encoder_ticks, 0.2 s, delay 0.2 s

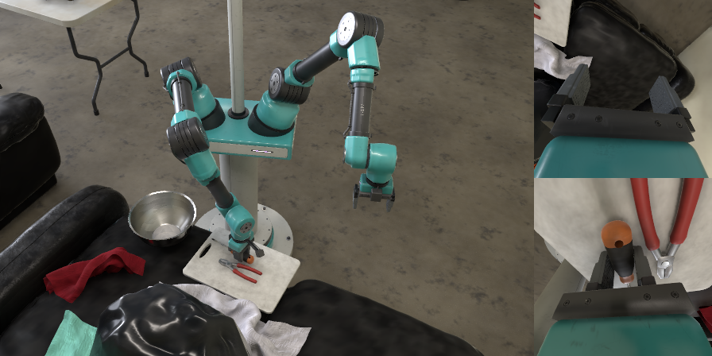R joints -19 83 110 -109 20 68, 473 86 535, 0 0 -100, 89 -46 0, 33. L joints 20 26 107 -28 44 0, 527 517 927, 0 0 -100, 0 100 0, 94. Camera 1647 305 2057, -72 -8 -69, -12 99 1
1832,2993,3305,806,2277,2821,33,2277,2342,3264,1732,2544,2043,94

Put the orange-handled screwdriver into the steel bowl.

1827,2951,3345,813,2275,2817,19,2277,2342,3264,1732,2544,2043,94
